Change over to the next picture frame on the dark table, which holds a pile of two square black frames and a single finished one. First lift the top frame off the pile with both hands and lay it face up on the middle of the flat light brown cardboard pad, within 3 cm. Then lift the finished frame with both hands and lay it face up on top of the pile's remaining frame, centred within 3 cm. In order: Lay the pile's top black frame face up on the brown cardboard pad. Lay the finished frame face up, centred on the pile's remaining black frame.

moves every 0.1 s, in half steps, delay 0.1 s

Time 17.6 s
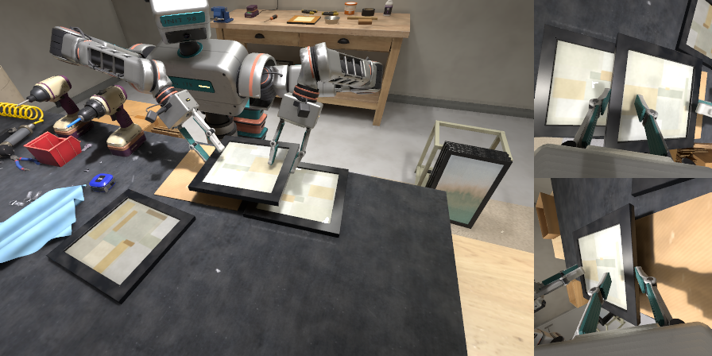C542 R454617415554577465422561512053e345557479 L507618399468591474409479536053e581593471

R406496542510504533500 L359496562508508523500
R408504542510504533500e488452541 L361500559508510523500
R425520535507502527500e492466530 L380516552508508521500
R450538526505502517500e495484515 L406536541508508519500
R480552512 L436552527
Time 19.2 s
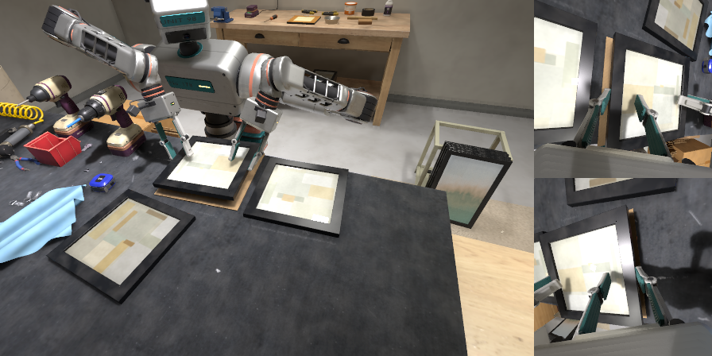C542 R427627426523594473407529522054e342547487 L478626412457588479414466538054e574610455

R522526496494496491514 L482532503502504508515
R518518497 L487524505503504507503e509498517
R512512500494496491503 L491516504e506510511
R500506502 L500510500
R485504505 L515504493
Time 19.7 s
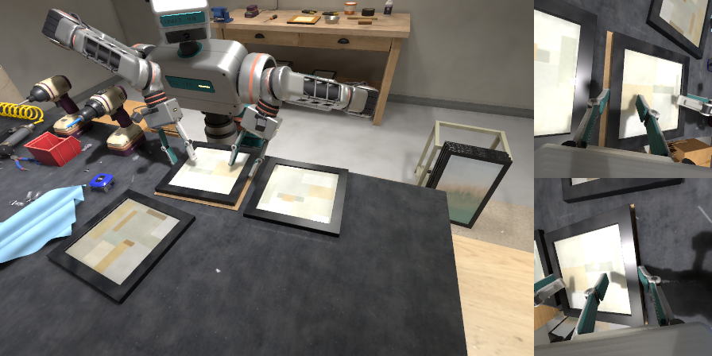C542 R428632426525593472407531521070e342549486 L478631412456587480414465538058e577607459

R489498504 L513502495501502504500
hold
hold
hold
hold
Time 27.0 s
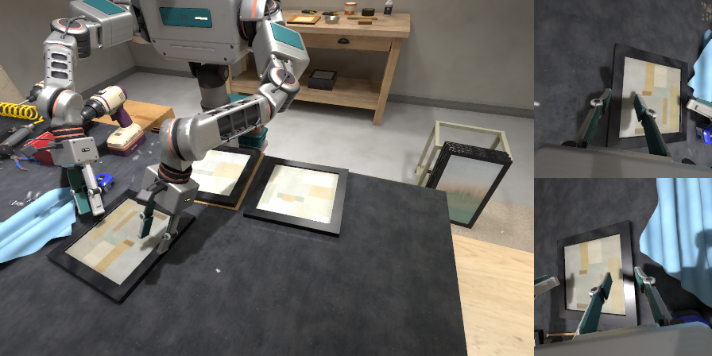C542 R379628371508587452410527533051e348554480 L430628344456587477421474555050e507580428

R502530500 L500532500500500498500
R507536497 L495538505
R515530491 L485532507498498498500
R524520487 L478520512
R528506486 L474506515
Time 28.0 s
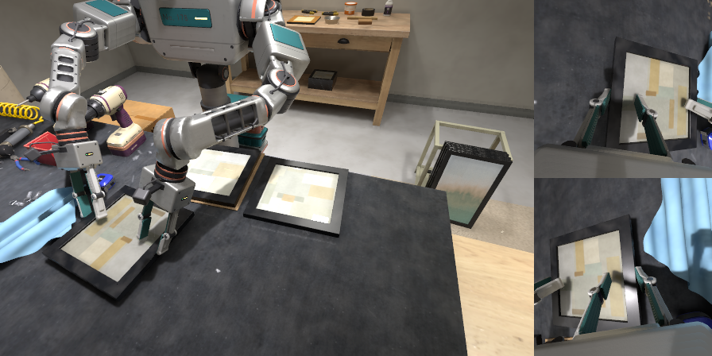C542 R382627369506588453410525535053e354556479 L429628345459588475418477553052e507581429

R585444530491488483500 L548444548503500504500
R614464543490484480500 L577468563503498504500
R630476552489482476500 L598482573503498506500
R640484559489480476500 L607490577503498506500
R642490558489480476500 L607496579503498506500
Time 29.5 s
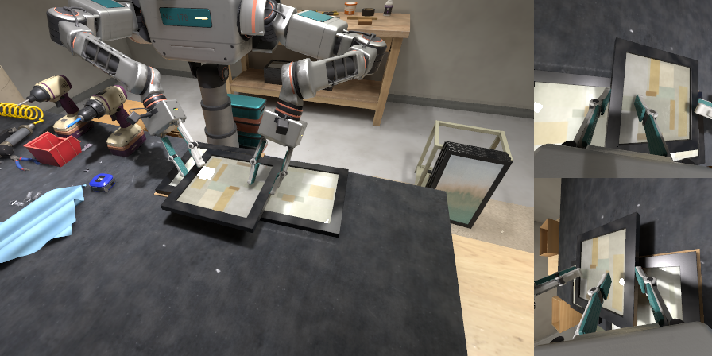C542 R445619400544573448417555506053e350546481 L497620381465588468412480542053e574570463

R640494559492482477500 L604500576505498503500
R631498554492482479500 L595504569503496504500
R604510541493486483500 L568516556
R577520530 L538528539
R552518516496492489500 L511526524
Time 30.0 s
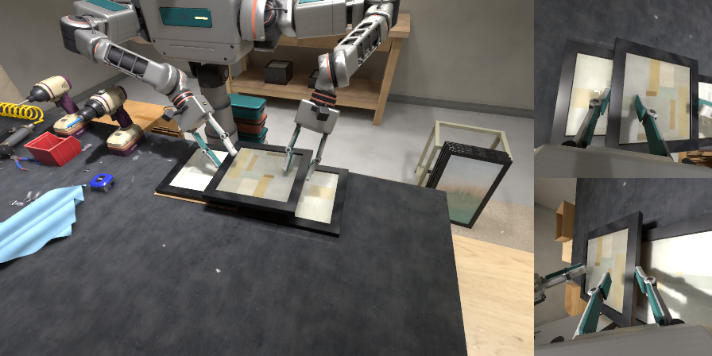C542 R466620410555567450422562497053e357551479 L519621393467588467410481539053e586546483

R536510507496494491500
hold
hold
L479502508
L479502508
R521496502 L479510508
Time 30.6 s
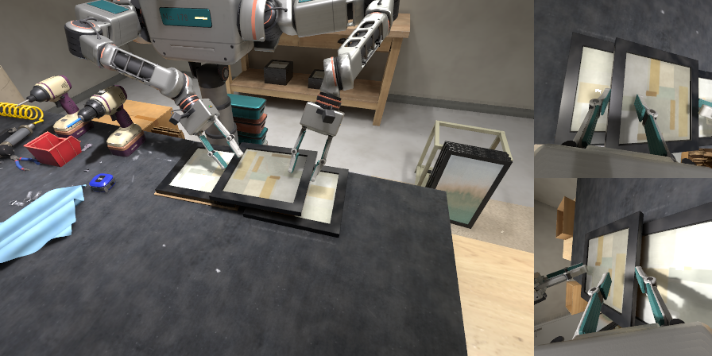C542 R469623411556567451422563496053e360555479 L522624394467588467410481539053e586543485

R521504502 L480524510
R521512504 L480534510
R521516502 L479536508
R517512503497496493504 L483528507503504507514
R511502504 L487516507503504506504
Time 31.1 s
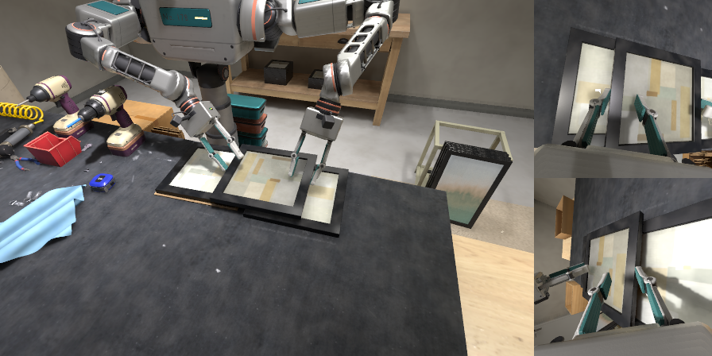C542 R469625412556567451422563497053e360556479 L522628394467588467410481538053e586544484

R503496507 L496506503
R489498506 L512502498
R485498507 L513502495
R489500504
L506500497500500502500
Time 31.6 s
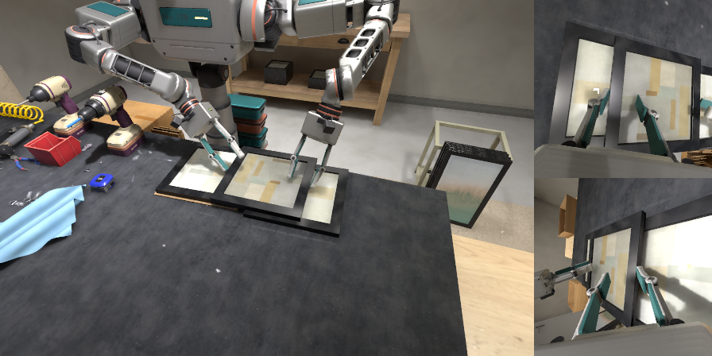C542 R469626413558565451424565494057e357558479 L522630395465588468411479540057e586545484

hold
hold
hold
hold
hold
R494480503 L500478500
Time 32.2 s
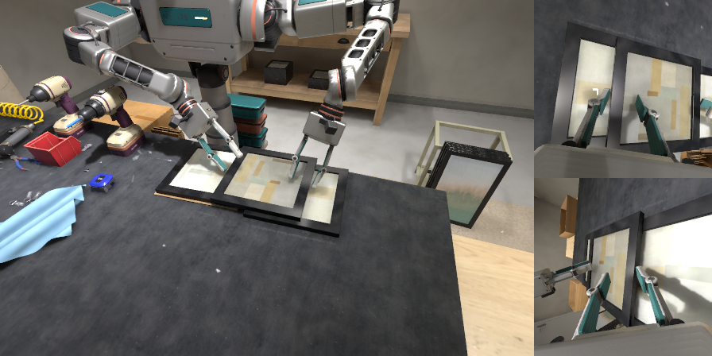C542 R468626413559564451424565494057e356559479 L523630394464588469411478540057e586545484

R485460507 L498458502500498500500
R468436514503502504500 L489442504504492501500
R450424524507504507500 L475444509511484502500
R435418531511506512500 L462460513517476505500
R424422537513508516500 L450478516522468506508
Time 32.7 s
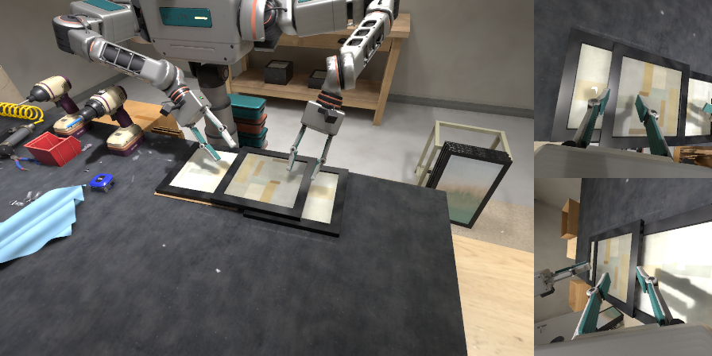C542 R462616415557566451423564496057e352551480 L521622395465589469409476534057e586543485

R419424542516508517500 L445492519526462507500
R415426543518510519500 L441496522526460507514
R415426545518510521500 L441498522525460505500
R415426545518510521500 L441498520525460505508
R415426545516510521500 L441496520525458503500
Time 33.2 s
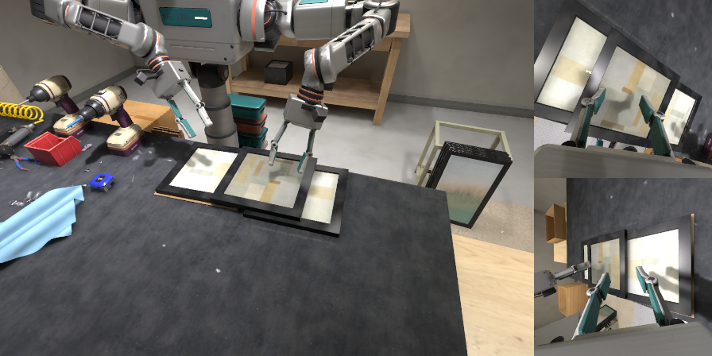C542 R446600423545577455416554508057e342531485 L510620399468592476405468504078e585550480

R413424543516510521500 L441496520523458504508
R413426545516510521500 L441498520523458502500
R415426545516512521500 L441498520523458502500
R420430542514512520500 L441498520525458501500
R428436536514510518500 L441498520523458502500
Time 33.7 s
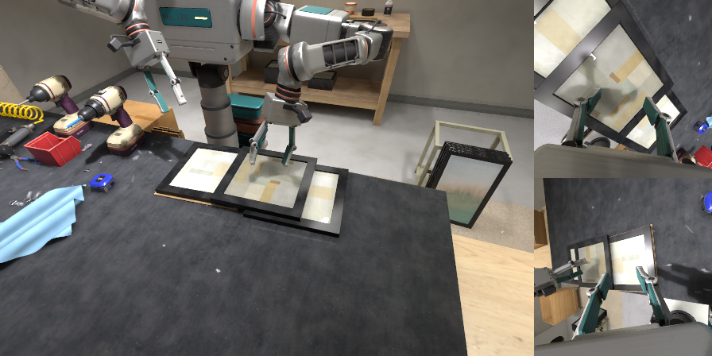C542 R428585432530587460410540519057e335515495 L498619403472595483410468471090e580564470

R439448532511508514500 L441500522522458500500
R448458526511506512500 L441502522522458500500
R461466520508506511500 L441502522522458498500
R470474514506504509500 L441502520522458498500
R478480510503504507500 L441502520522458498500
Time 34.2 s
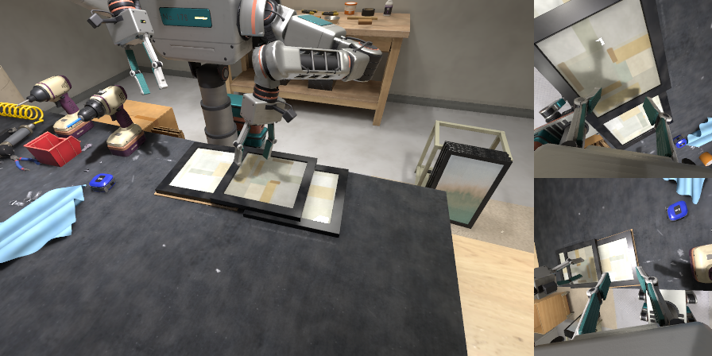C542 R417575438520591465408531526057e331505503 L486619407476597490423475441090e571575460

R481486510 L441502520522458498500
R485488507503502504500 L441504522522456496500
R487490507503502504500 L441504522520456496500
R489490506503502504500 L439504522519456494500
R489490506 L441504520519458494500
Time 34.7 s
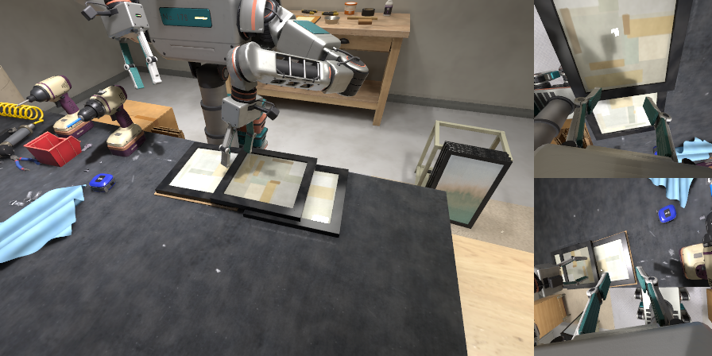C542 R414572440517593466408527528057e331502505 L474620411480598498445487418090e559581450

R489490506502502502500 L445508519517460495500
R489492504502502502500 L452514515515466495500
R493494503 L464528513511474496500
R496496503500500502500 L477536508507482497500
L489532506
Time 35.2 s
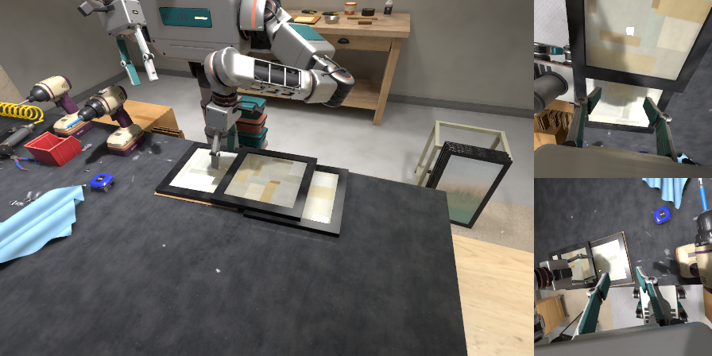C542 R412570441515593467408526530057e330501506 L464623415483598505467499406090e548586444

hold
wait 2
L498500500
hold
L500508500
L502524500
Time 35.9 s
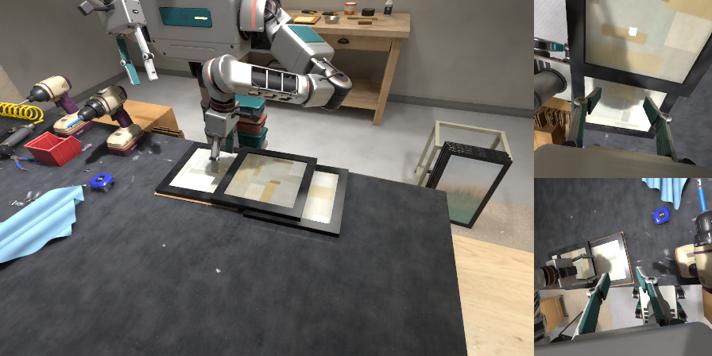C542 R411570441515593467408525529057e330501507 L463626415484599505470500405090e547588444

L506536499
L511536496
L519528492
L528514488500500498500
L540506484499500496500
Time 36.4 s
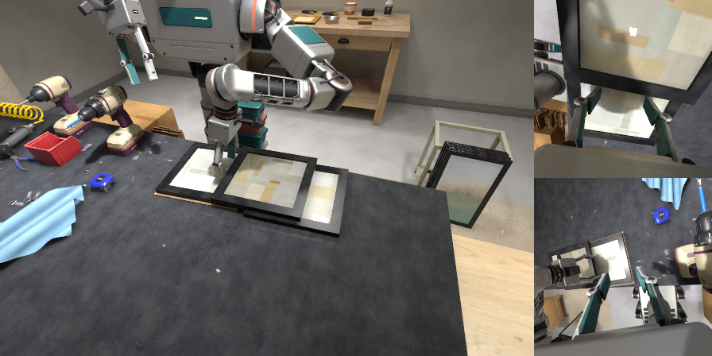C542 R412570441515593467408525529057e330501507 L464632415484599505469500405090e548590446

L553504478497500493500
L560502472496500491500
L565502469496500489500
L565502469496500489500
L566500471496500489500
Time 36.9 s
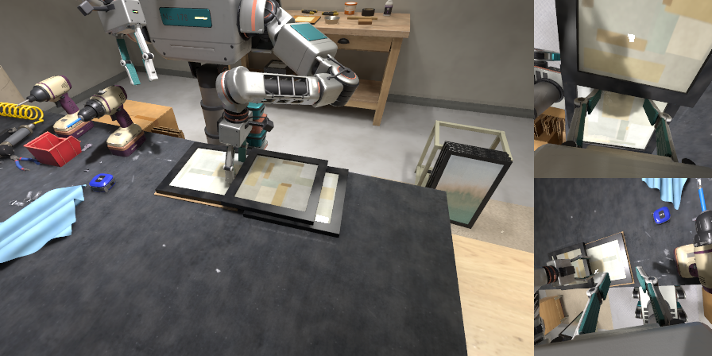C542 R411570441515593467408525529057e330501507 L474633410488599504469500405090e553587448

L562500472496500489500
L558500475496500489500
L545500479
L528500488499500494500
hold
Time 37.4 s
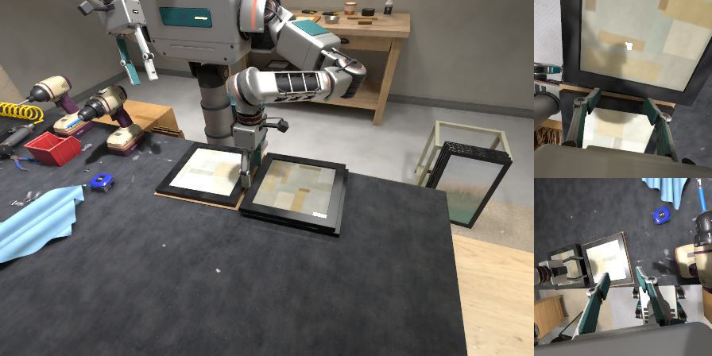C542 R411570441515593467408525529057e330501507 L486633405495600501469500405090e558582450

hold
hold
hold
L496508501500498498500
L492516502499498496500
L493524503499500494500
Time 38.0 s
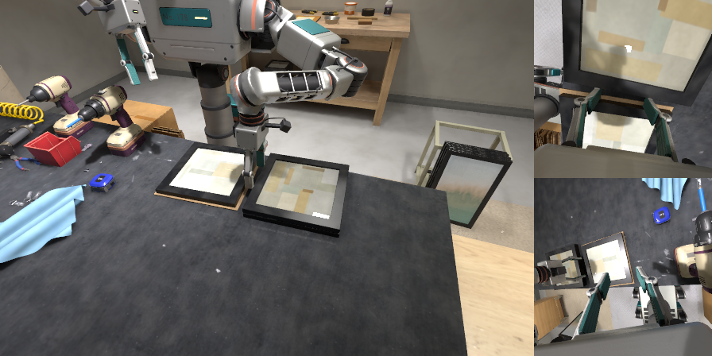C542 R412570441515593467408525529057e330501507 L487633404497600501469500405090e559582450

L497526505
L508518500499500496500
L521510492
L537504483
L552502474
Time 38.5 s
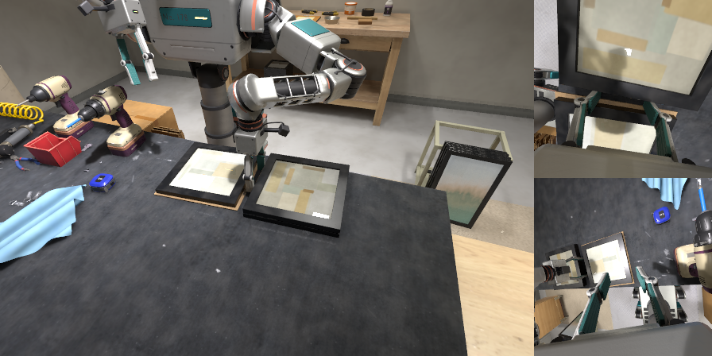C542 R411570441515593467408525529057e330501507 L488637404500600500469500405090e558583450

L570502464
L587502457
L596502451
L600500448
L602500448
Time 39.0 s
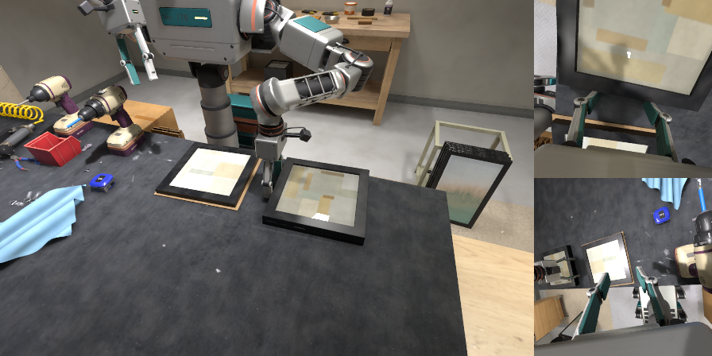C542 R411570441515593467408525529057e330501507 L503637397500600501469501405090e564579454

L602500448
L602500448
L602500450
L602500448
L602500448
